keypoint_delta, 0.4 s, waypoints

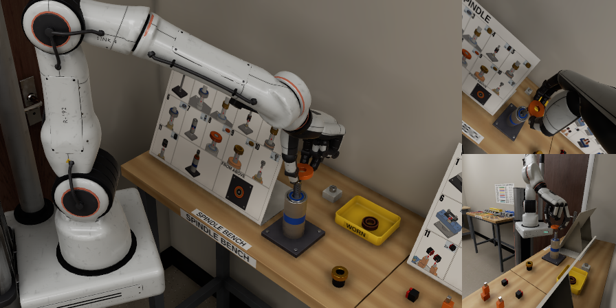R 162 867 1120, 2 100 2, 58 -3 81, 41, tips 22 35 176, 33 97 178, 9 98 177, -14 61 80, -31 59 72. Base. Camera 1078, 0 60 80, 100 -1 0

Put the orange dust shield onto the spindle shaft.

R495521509509500515491500491t501516496i499492498m500491497r500500500l501500500 B500500500
